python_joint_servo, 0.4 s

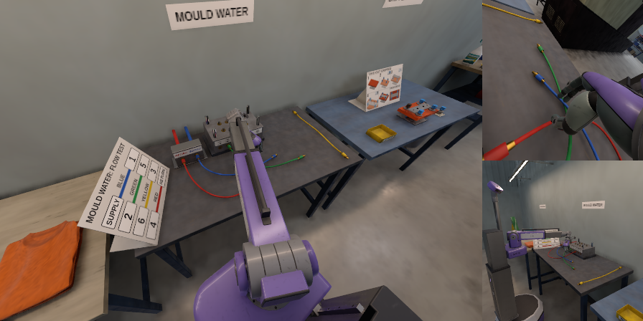R joints 27 87 178 -31 -106 129, 549 -374 95, 6 -9 -99, -93 -38 -2, 36, tips 15 22 122, 24 73 123, 6 73 123, -8 32 78, -18 32 71. Torso joints 710. Base. Camera 19 123 808, 53 -40 -75, -60 -80 0
arm.servo_j([0.476, 1.518, 0.178, -0.544, -1.848, 2.252])
arm.gripper.move(0.036)
arm.move_thumb(0.015, 0.022, 0.122)
arm.move_index(0.024, 0.073, 0.123)
arm.move_middle(0.006, 0.073, 0.123)
arm.move_ring(-0.008, 0.032, 0.078)
arm.move_little(-0.018, 0.032, 0.071)
torso.move(0.710)
base.move(0.000, 0.000, 0.000)

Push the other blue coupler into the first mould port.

arm.servo_j([0.642, 1.495, 0.225, -0.545, -1.916, 2.370])
arm.gripper.move(0.035)
arm.move_index(0.023, 0.074, 0.123)
arm.move_ring(-0.009, 0.031, 0.078)
